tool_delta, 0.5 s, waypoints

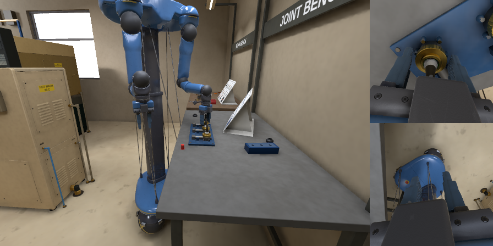R -198 276 794, 0 100 0, -94 0 -34, 38. L 146 375 1162, 0 100 0, -70 0 -71, 61. Base. Camera 424, 0 31 95, 100 0 0

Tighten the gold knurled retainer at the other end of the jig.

R500500500 L499500500500500368500 B500500500
